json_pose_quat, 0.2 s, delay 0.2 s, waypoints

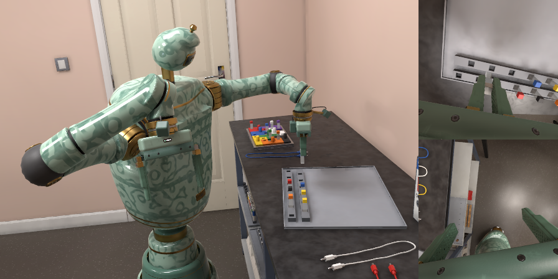R 367 -422 300, 23 -19 -95, -62 -78 1, 110. L 424 282 127, 0 -1 -100, 37 -93 1, 12. Base. Camera 887 -1104 702, -49 80 -33, 86 49 -9
{"right": {"position": [0.367, -0.422, 0.300], "rotation": [0.054, 0.934, -0.323, 0.145], "gripper": 0.110}, "left": {"position": [0.424, 0.282, 0.127], "rotation": [0.006, 0.982, 0.190, -0.001], "gripper": 0.012}, "base": [0.000, 0.000, 0.000]}

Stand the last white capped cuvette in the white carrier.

{"right": {"position": [0.368, -0.422, 0.301]}, "left": {"position": [0.388, 0.393, 0.126], "rotation": [0.007, 0.983, 0.186, -0.003], "gripper": 0.000}}
